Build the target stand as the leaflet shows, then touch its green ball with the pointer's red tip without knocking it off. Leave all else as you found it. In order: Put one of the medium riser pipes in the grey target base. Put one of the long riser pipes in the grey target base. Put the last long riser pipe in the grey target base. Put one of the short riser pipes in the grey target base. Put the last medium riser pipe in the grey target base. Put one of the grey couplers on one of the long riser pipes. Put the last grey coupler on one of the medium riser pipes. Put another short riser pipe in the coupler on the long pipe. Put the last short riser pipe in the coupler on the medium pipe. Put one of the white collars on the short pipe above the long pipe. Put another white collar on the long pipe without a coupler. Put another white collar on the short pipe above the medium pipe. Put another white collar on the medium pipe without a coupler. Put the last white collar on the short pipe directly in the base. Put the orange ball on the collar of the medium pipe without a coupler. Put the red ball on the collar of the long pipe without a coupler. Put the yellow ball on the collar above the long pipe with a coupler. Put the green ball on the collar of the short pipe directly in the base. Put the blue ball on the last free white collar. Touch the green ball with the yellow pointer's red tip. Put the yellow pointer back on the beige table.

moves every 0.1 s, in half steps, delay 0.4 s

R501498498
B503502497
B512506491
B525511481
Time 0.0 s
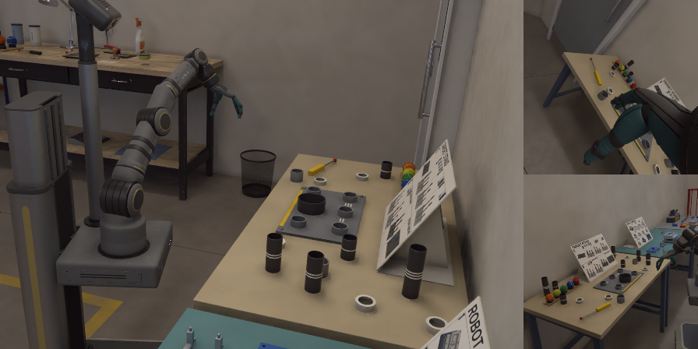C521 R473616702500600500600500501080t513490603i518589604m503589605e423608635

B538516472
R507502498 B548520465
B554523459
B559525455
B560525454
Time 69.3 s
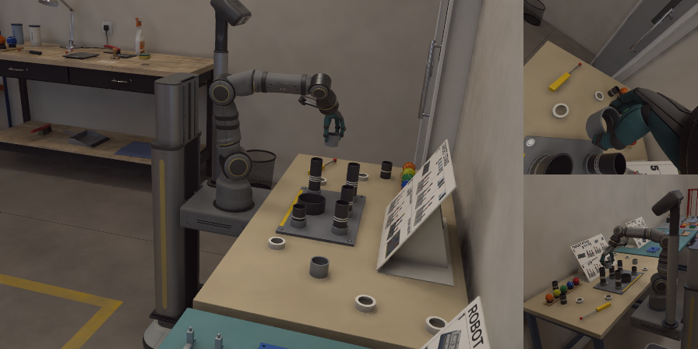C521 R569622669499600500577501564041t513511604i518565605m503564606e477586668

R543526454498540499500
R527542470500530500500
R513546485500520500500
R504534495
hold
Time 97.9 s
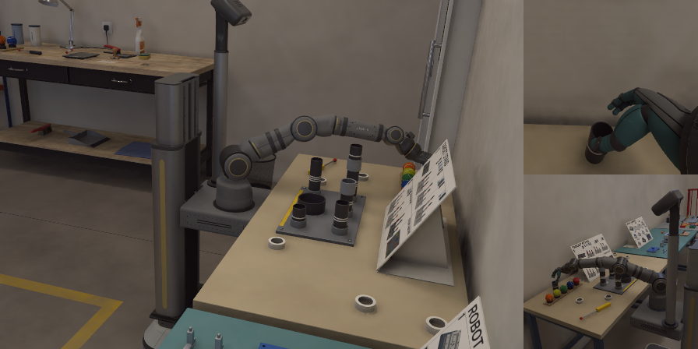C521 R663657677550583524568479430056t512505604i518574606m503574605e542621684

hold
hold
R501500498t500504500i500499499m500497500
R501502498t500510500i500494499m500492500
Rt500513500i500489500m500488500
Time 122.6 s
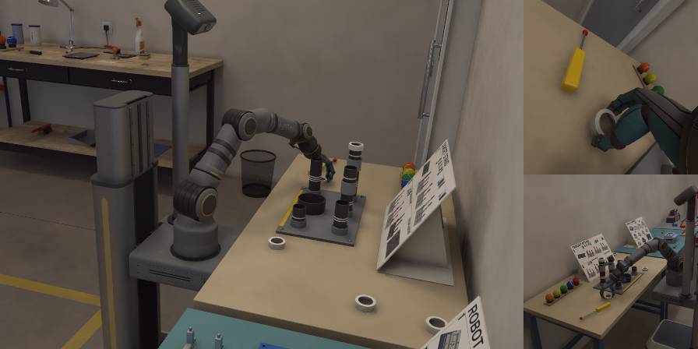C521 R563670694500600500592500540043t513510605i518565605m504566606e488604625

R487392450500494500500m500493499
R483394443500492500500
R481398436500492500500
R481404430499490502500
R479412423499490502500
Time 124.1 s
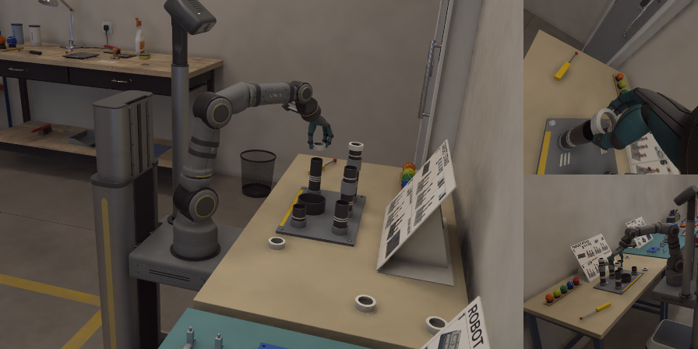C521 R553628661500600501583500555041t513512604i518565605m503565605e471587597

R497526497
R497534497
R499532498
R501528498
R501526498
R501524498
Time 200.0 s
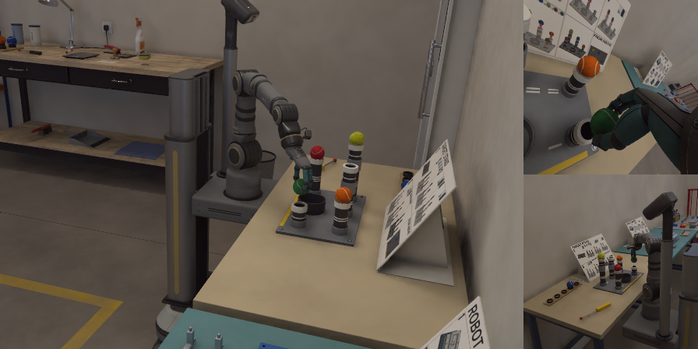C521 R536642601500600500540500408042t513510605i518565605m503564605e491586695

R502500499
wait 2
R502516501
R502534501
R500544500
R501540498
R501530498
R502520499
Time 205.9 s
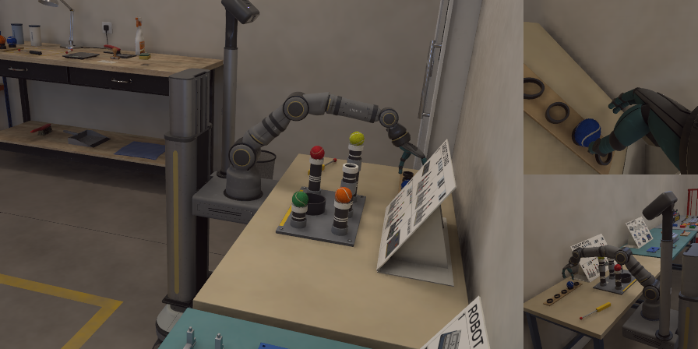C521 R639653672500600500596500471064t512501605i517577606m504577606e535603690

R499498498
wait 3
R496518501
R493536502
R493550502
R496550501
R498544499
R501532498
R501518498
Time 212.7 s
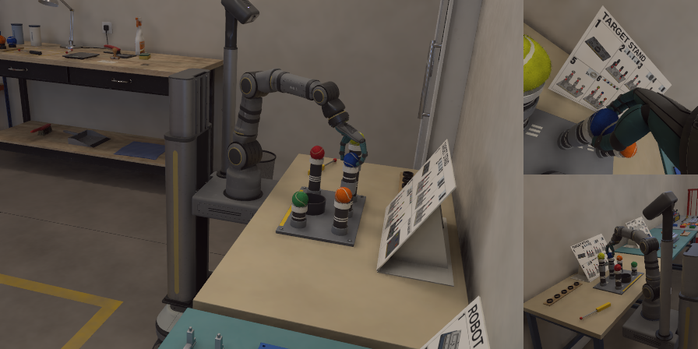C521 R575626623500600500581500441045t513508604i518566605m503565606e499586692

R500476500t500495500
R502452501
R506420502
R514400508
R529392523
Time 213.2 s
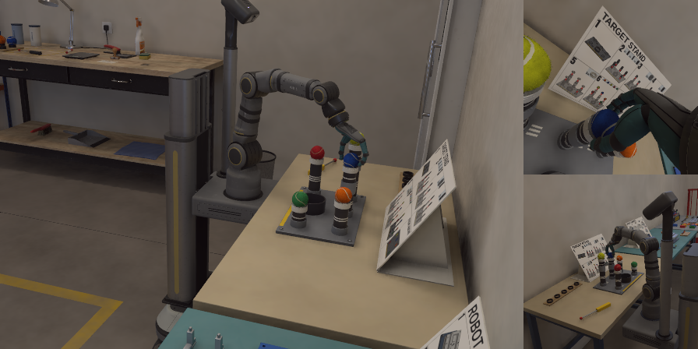C521 R575626623500600500581500441061t512501604i518576606m503575606e499586692

R547398539
R564420560
R575444578
R574474597
R565498606
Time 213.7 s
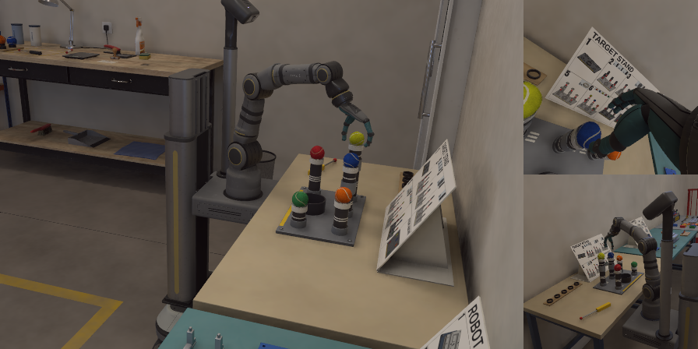C521 R577609625500600500581500441064t512501604i518578605m503578605e502587690

R548518614
R534532618
R517542620
R503550618
R490554614500498500500
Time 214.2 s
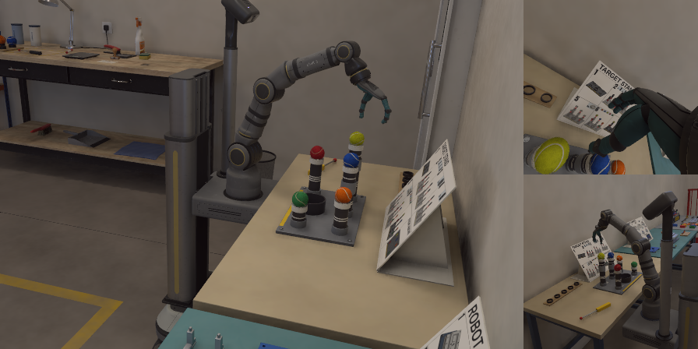C521 R594598645500600500580500441064t512501604i518578605m503578605e510589691

R480558611
R471562608
R463564604
R456566600
R453566597
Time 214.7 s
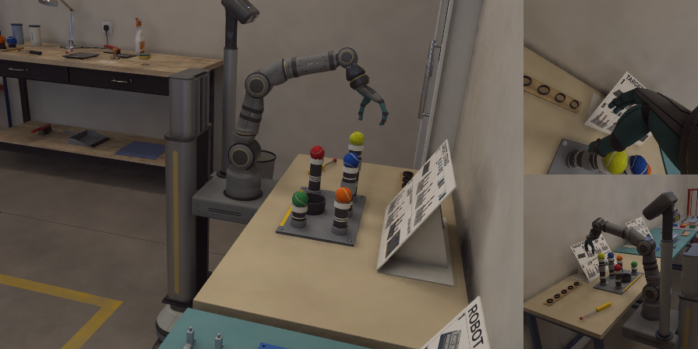C521 R596607670500600500581500441064t512501604i518578605m503578605e501586697

R450568594
R447570591
R443574588
R442578583
R444582577502498501500
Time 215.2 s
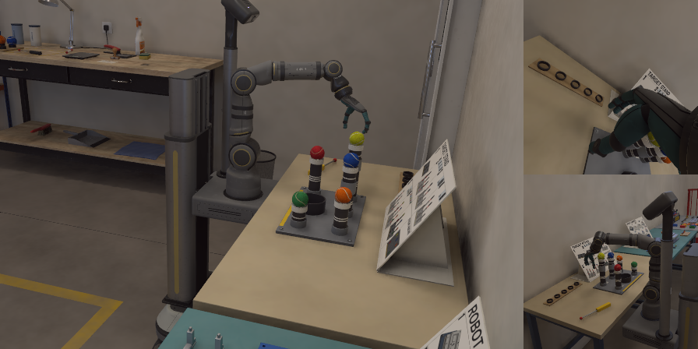C521 R586623696500600499581499441064t512501604i518578605m503578605e484586702

R446588572
R451592563
R458594552
R471584535
R484568520
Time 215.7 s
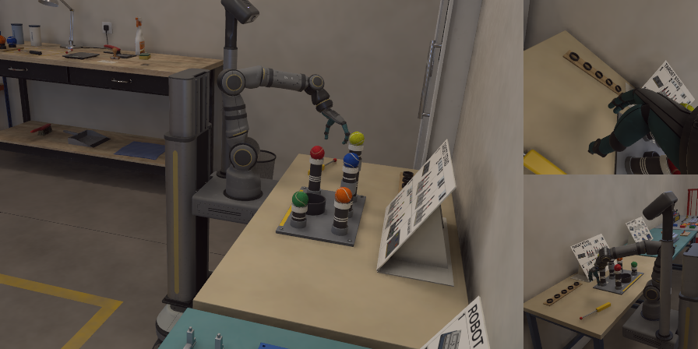C521 R573641716501600500581499442064t512501604i518578605m503578605e475588704

R494540507
hold
R501502498
R501500498
hold
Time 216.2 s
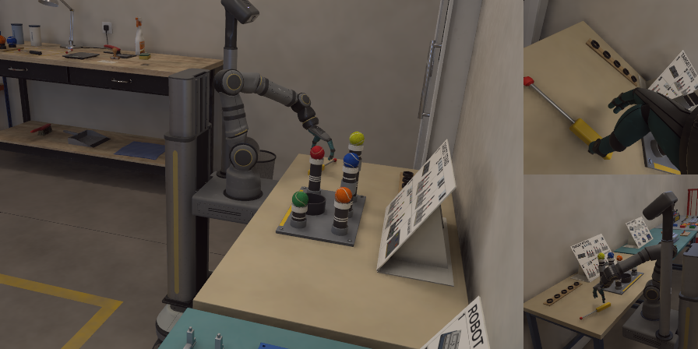C521 R566659725500600500581500442064t512501604i518578605m503578605e475588705

R501502498t500504500i500498500m500497500
R497514497t500509500i500492500m500491500
R495526496t500513500i500488500m500488500
R495538496i500489500m500489500
R499540498t500504500i500499500m500499500
R501536498i500499500m500499500
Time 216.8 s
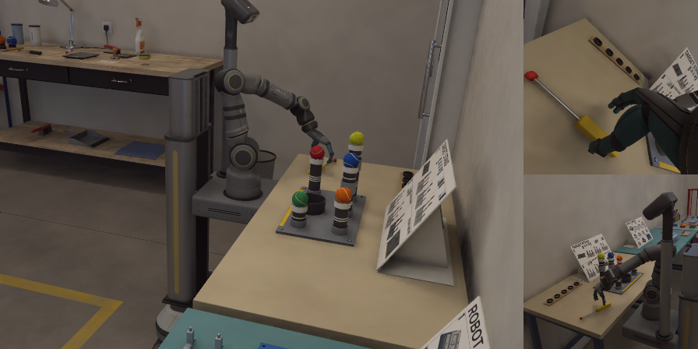C521 R565661725500600500581500442062t512502604i518577605m503577605e476588705

R500526500i500498500
R500514500t501506499i500493499m500496499
Rt500501500i500498500m500498500
Rt500504500i500498500
Rt500499500i500501500
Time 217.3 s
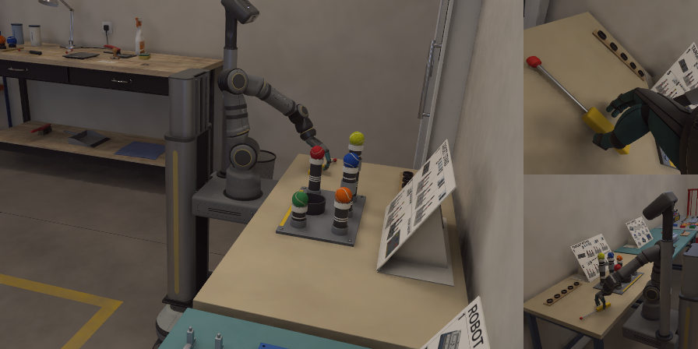C521 R564670725500600500581500442042t513512604i518567606m503567605e479587706

Rm500499500
Rt500502500i500497500m500498500
R501502498t500508500i500491500m500492500
Rt500511500i500488500m500489500
Rt500511500i500490500m500488500
Rt500506500i500495500m500495500
Rt500499500i500499500m501500500
R501498498t500507498i499494498m500499499
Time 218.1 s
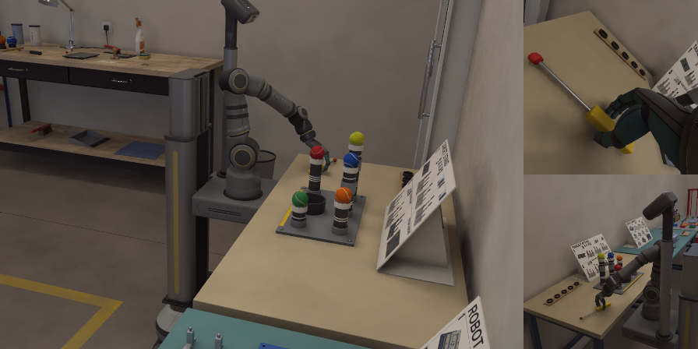C521 R564671725500600500581500442032t513517604i518561605m503563605e480587706

R501478498t501515495i499490496m500496498
R501452496500502500500t502521493i499486495m500494497
R506420487499502502500t502519493
R509400476t502519494m500493498
R512390460497502503500i499486495
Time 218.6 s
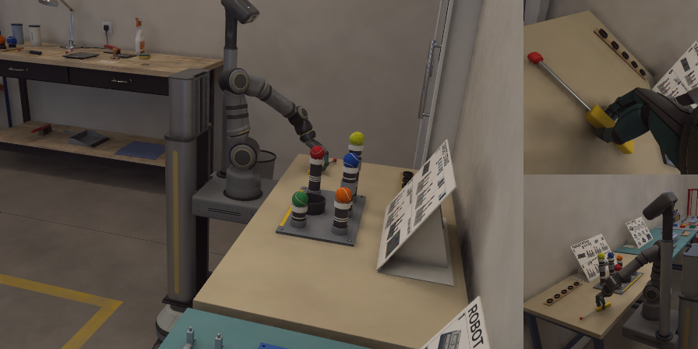C521 R564671725500600500582500442019t513523604i518553606m503555605e479587706

R514388444
R519394428497504503500
R520400418497504503500
R518408409495504503500
R517412405495502503500
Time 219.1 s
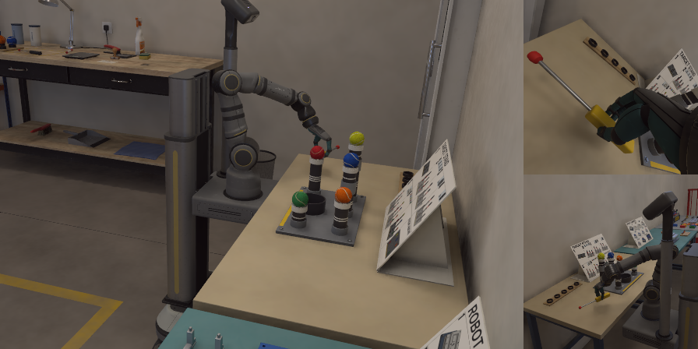C521 R566651720499600499581500441017t512524604i517553605m503554605e471589705

R515416400495502503500
R514420396497504503500
R509424392495504503500
R505430391495504503500
R501432390495504503500
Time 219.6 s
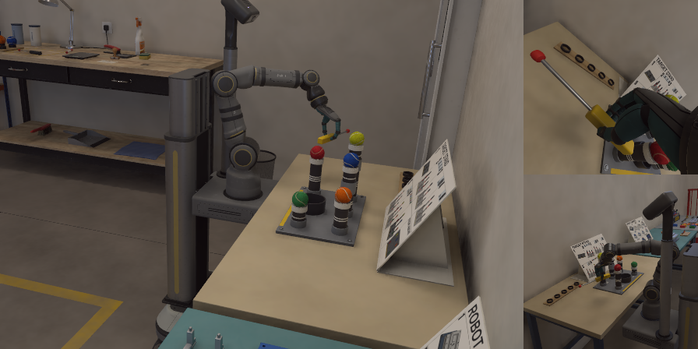C521 R569629701497600497579501439017t512524604i517553605m503553605e472589704

R498436387497504503500
R492438385497504503500
R486442383495502503500
R480444384495502503500
R473448384495504503500
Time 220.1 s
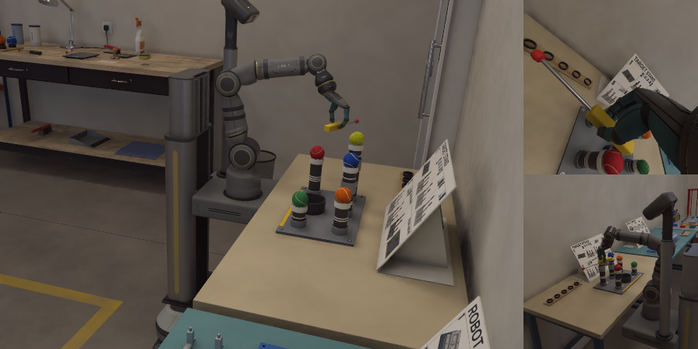C521 R571612677494600494578501437017t512524604i517553605m503553605e478587702

R467452384495504503500
R463458385495504503500
R457462383495504503500
R450466385495504503500
R443472388495504503500
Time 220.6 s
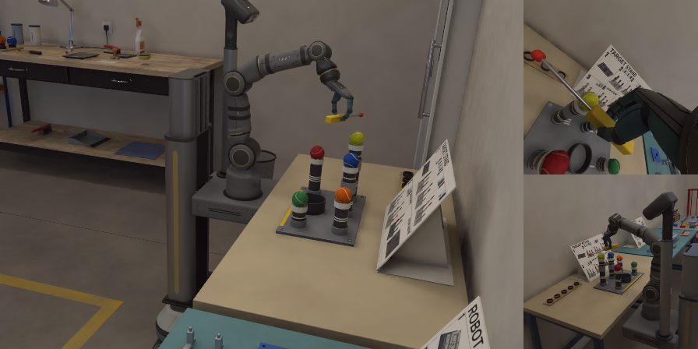C521 R566599650491599492576501435017t512524604i517553605m503553605e486586699

R436478390494504505500
R432486391494504505500
R427492393
R421500398495504503500
R418508401495504503500
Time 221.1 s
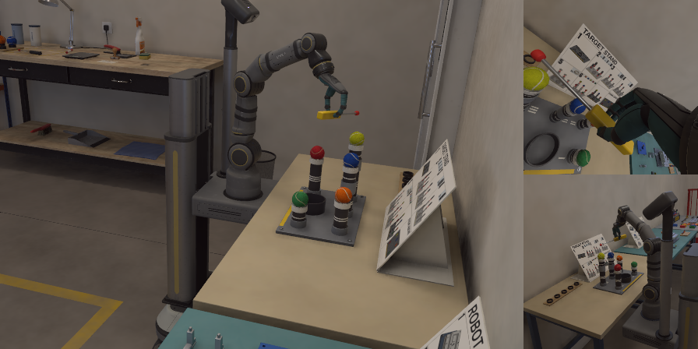C521 R555591624489599489574501433017t512524604i516553605m503553605e496586693

R415520406494504505500
R414532410494504505500
R414546417
R417560426497504503500
R423578434497504503500
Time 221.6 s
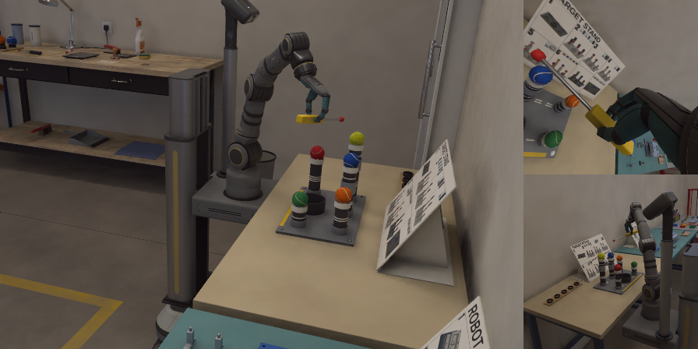C521 R540590603486598487572501431017t512524604i516553605m503553605e502588685

R432592447495504503500
R449604460495502503500
R464606473497502503500
R482596484497502503500t501519493i501486495
R492578493
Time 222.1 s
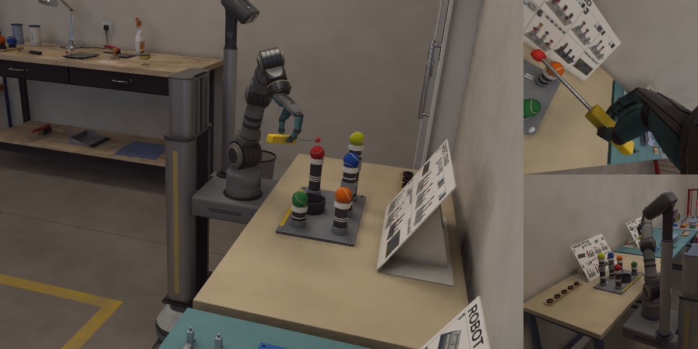C521 R520602584483597485571501429017t513524604i516553605m503553605e502590678

R498546499
R502520501i499487495
hold
hold
hold
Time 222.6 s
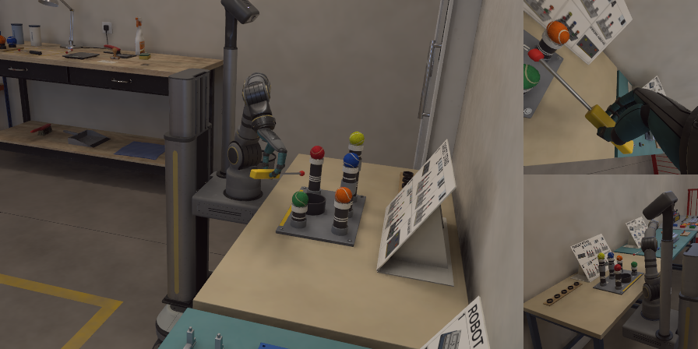C521 R512625578481597482569500428017t512524604i518552605m503554605e499589681

R504516493
R508532488
R508540488
R506534493
R502526499
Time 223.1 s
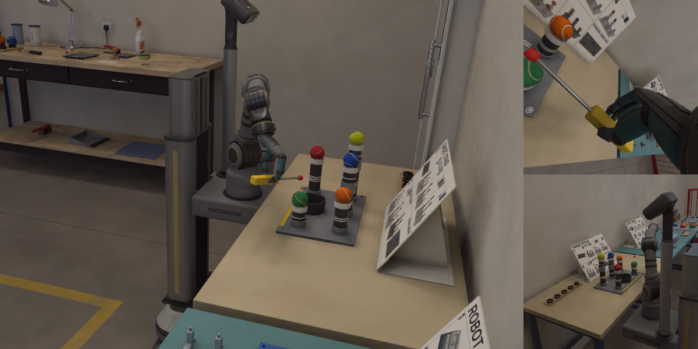C521 R512627577481597482569500428017t512524604i518552605m503554605e500589680

R502518501
R502512501
R500508500
hold
R500502500
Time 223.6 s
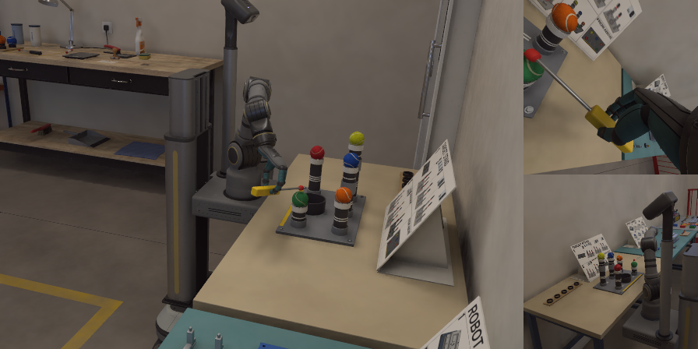C521 R513634576481597482569500428017t512524604i518552605m503554605e501589679

hold
Rt503519494i499488496m501493497
hold
hold
R502476501
R504448501
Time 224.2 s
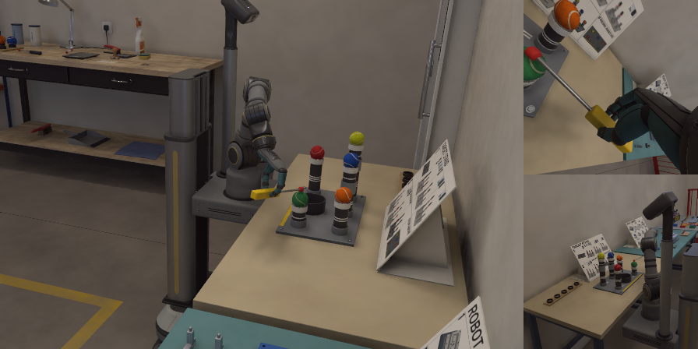C521 R513636576481597482569500428017t512524604i518552605m503554605e500589679

R509414505
R516394509502498499500
R529384521
R543384531503498497500
R559392546503498497500
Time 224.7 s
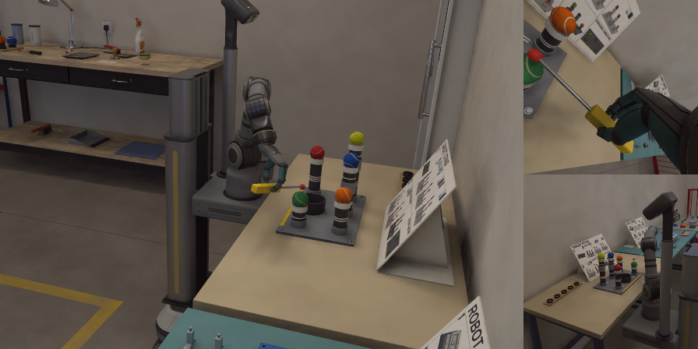C521 R513628576481597482569500428017t513524604i517553605m504553605e500589679

R569404556503496497500
R579418567505496497500
R582430576
R586444583505496497500
R586456590503496497500
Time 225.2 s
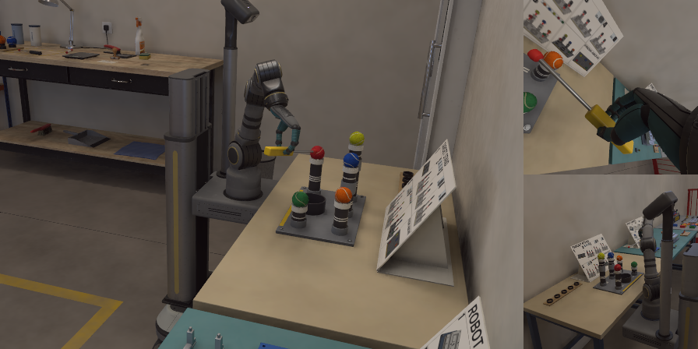C521 R524603584484597484571500429017t513524604i517553605m504553605e502590679

R585468595506496495500
R581476601
R578486604505496497500
R574494609505496497500
R569502612506494495500
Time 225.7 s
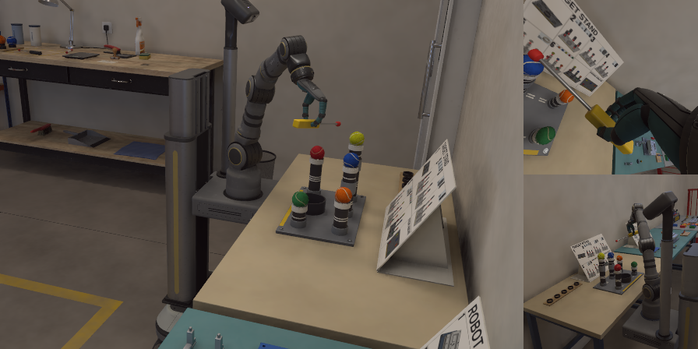C521 R543590604486598486573501431017t513524604i517553605m504553605e503588685

R565508615
R558516617505496497500
R551522619505496497500
R544528621506496495500
R538532621506496495500
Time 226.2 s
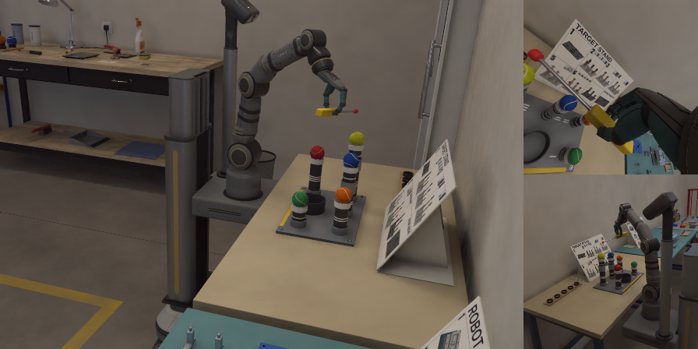C521 R558589626489599489574501433017t513524604i517553605m504553605e497586693

R529538621505496497500
R523544621505496497500
R517550620505496497500e459506505
R513554618505496497500
R508560617505496497500
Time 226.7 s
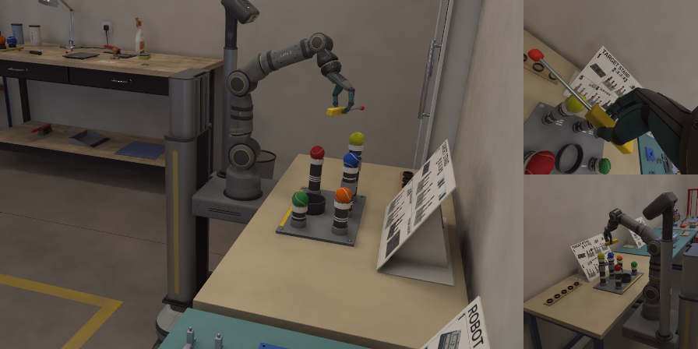C521 R569596657492599492577501436017t513524604i517553605m504553605e486586699

R502564613505496497500
R495568609505496497500
R491572608505496497500
R489578603505498497500
R487584600505498497500
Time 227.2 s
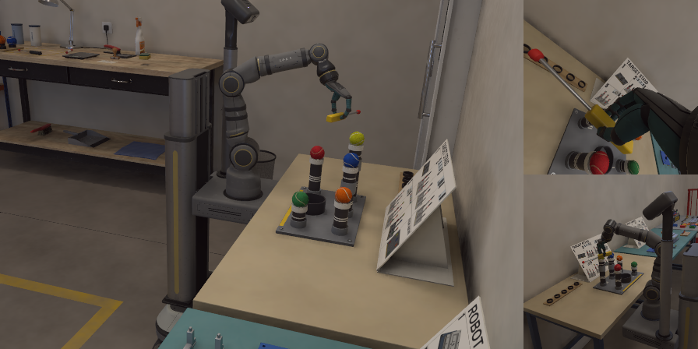C521 R571609685495600494578500438017t513524604i517553605m504553605e477587701

R485588594505496497500
R483594587
R482602576504496499500
R484608568505498497500
R486612554505498497500
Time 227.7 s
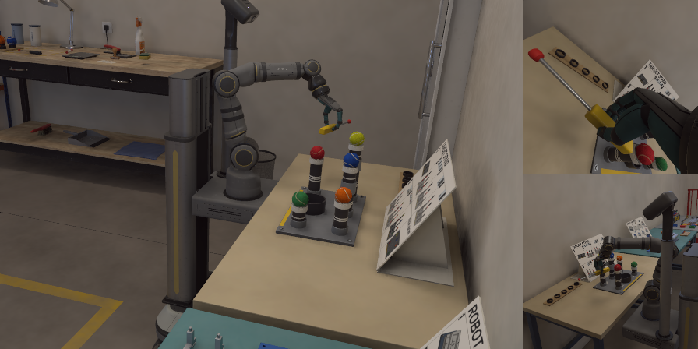C521 R568627709498600497580500440017t513524604i517553605m504553605e472589702

R488612542
R493600525502498499500
R496580513
R499546504
hold
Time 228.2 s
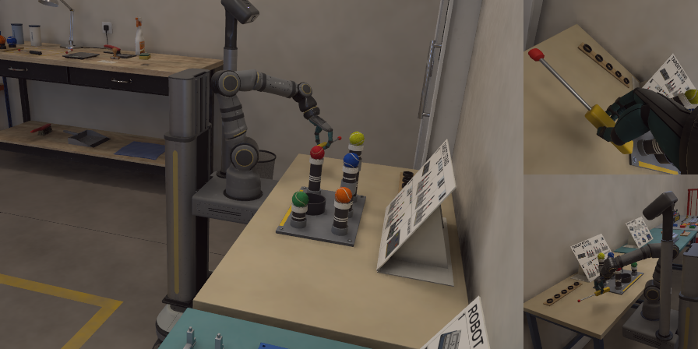C521 R565652724499600499581500441017t513524604i517553605m504553605e473588703

R501502498
hold
hold
R502514499498498501500
R503528497494498505500
